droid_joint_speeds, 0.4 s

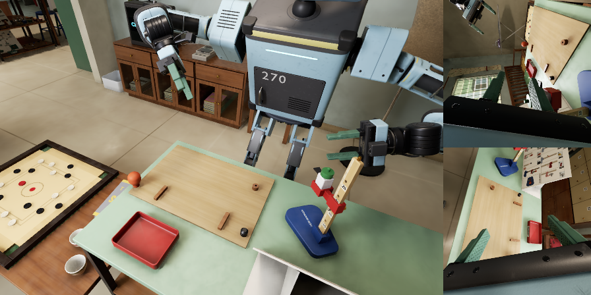R joints -21 97 55 131 114 -47 -79, 427 -243 306, 37 66 -66, 73 24 64, 110. L joints 34 80 -21 130 138 -29 -172, 412 199 252, 33 -91 -25, 15 31 -94, 46. Torso joints 417. Base. Camera 986 136 638, -71 -31 -63, -44 90 4

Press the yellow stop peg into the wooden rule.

[0.02, 0.00, 0.02, 0.00, 0.01, -0.02, 0.01, 0.00, -0.93, -0.15, 0.87, -0.12, -0.02, 0.00, 0.10, 0.58, -0.006, 0.000, 0.000, 0.000]
